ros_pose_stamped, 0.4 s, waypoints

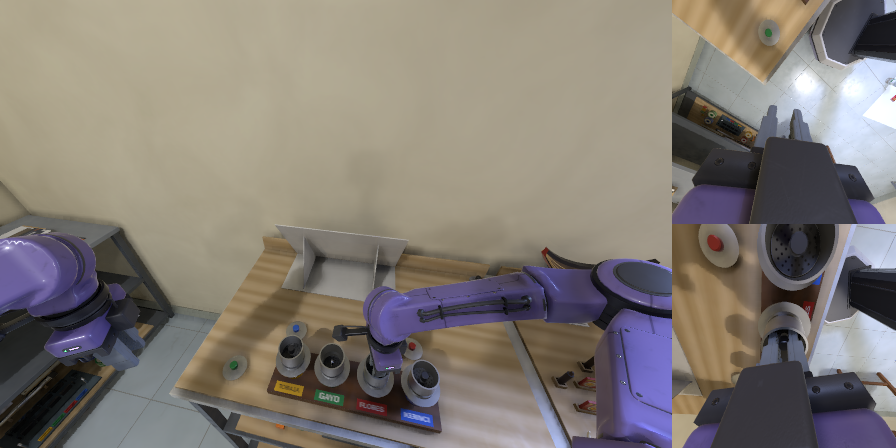R 359 -152 139, 0 0 -100, -100 6 0, 14. L 391 298 303, 0 0 -100, -99 -14 0, 21. Base. Camera 136 -15 714, 80 -14 -58, -18 -98 0
right_pose: {position: {x: 0.3591, y: -0.1523, z: 0.1388}, orientation: {x: 0.686, y: -0.728, z: 0.000, w: 0.001}}
right_gripper: {position: 0.0145}
left_pose: {position: {x: 0.3910, y: 0.2983, z: 0.3030}, orientation: {x: -0.756, y: 0.654, z: -0.001, w: 0.002}}
left_gripper: {position: 0.0215}
base: {forward: 0.0000, left: 0.0000, turn_left: 0.000}

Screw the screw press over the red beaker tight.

right_pose: {position: {x: 0.3590, y: -0.1527, z: 0.1345}, orientation: {x: 0.428, y: -0.904, z: 0.000, w: 0.001}}
right_gripper: {position: 0.0065}
left_pose: {position: {x: 0.3911, y: 0.2983, z: 0.3030}, orientation: {x: -0.756, y: 0.654, z: -0.001, w: 0.002}}
